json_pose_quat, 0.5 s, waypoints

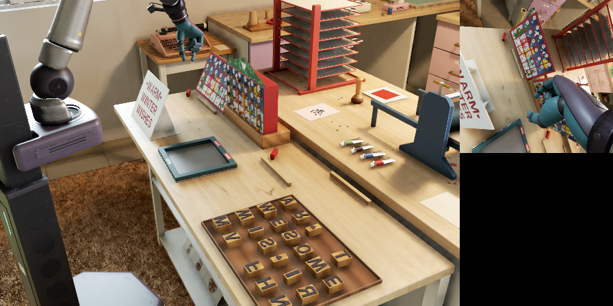R 585 66 275, -23 -24 -94, 93 23 -29, 20, tips 15 22 124, 15 72 125, 6 44 74, -10 40 66, -21 39 60. Base. Camera -396 -1256 788, 58 66 -49, 74 -67 -3
{"arm": {"position": [0.585, 0.066, 0.275], "rotation": [0.018, -0.598, -0.783, 0.170], "gripper": 0.020, "thumb": [0.015, 0.022, 0.124], "index": [0.015, 0.072, 0.125], "middle": [0.006, 0.044, 0.074], "ring": [-0.010, 0.040, 0.066], "little": [-0.021, 0.039, 0.060]}, "base": [0.000, 0.000, 0.000]}

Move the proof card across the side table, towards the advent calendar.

{"arm": {"position": [0.558, 0.148, 0.252], "rotation": [0.181, -0.769, -0.599, 0.131], "thumb": [0.015, 0.023, 0.124], "index": [0.015, 0.071, 0.125], "middle": [0.007, 0.044, 0.073], "ring": [-0.010, 0.040, 0.065]}}
